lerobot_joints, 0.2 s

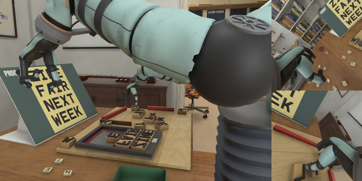R joints 44 34 -33 95 53 -119 115, 565 -227 81, 0 1 -100, 80 -60 0, 58, tips 12 4 104, 17 75 105, 3 74 105. L joints 44 63 -12 97 86 -98 55, 571 373 241, 0 0 -100, -100 0 0, 27, tips 13 -12 90, 13 -67 92, 5 -37 62. Torso joints 236. Base. Camera 261 720 313, 28 -94 -17, -96 -29 0
{"right_j1.pos": 44.2, "right_j2.pos": 33.9, "right_j3.pos": -33.1, "right_j4.pos": 95.4, "right_j5.pos": 52.9, "right_j6.pos": -119.3, "right_j7.pos": 114.9, "right_grip.pos": 72, "right_thumb_x.pos": 12.3, "right_thumb_y.pos": 3.9, "right_thumb_z.pos": 104.5, "right_index_x.pos": 17.4, "right_index_y.pos": 74.5, "right_index_z.pos": 105.3, "right_middle_x.pos": 3.1, "right_middle_y.pos": 74.0, "right_middle_z.pos": 105.5, "left_j1.pos": 44.3, "left_j2.pos": 62.8, "left_j3.pos": -12.4, "left_j4.pos": 97.1, "left_j5.pos": 85.7, "left_j6.pos": -98.1, "left_j7.pos": 54.6, "left_grip.pos": 34, "left_thumb_x.pos": 12.7, "left_thumb_y.pos": -11.8, "left_thumb_z.pos": 90.3, "left_index_x.pos": 13.2, "left_index_y.pos": -66.7, "left_index_z.pos": 91.7, "left_middle_x.pos": 5.1, "left_middle_y.pos": -36.5, "left_middle_z.pos": 62.3, "t1.pos": 236.3, "forward.pos": 0.0, "left.pos": 0.0, "turn_left.pos": 0.0}

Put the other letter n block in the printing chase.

{"right_j1.pos": 44.5, "right_j2.pos": 33.1, "right_j3.pos": -31.0, "right_j4.pos": 92.7, "right_j5.pos": 53.7, "right_j6.pos": -125.2, "right_j7.pos": 122.5, "right_grip.pos": 72, "right_thumb_x.pos": 12.4, "right_thumb_y.pos": 3.7, "right_thumb_z.pos": 104.5, "right_index_x.pos": 17.4, "right_index_y.pos": 74.7, "right_index_z.pos": 105.3, "right_middle_x.pos": 3.1, "right_middle_y.pos": 74.2, "right_middle_z.pos": 105.5, "left_j1.pos": 44.3, "left_j2.pos": 62.9, "left_j3.pos": -12.4, "left_j4.pos": 97.1, "left_j5.pos": 85.8, "left_j6.pos": -98.2, "left_j7.pos": 54.6, "left_grip.pos": 35, "left_thumb_x.pos": 12.7, "left_thumb_y.pos": -11.7, "left_thumb_z.pos": 90.3, "left_index_x.pos": 13.0, "left_index_y.pos": -67.1, "left_index_z.pos": 91.3, "left_middle_x.pos": 5.1, "left_middle_y.pos": -37.0, "left_middle_z.pos": 61.8, "t1.pos": 235.9, "forward.pos": 0.1, "left.pos": 0.0, "turn_left.pos": 0.0}
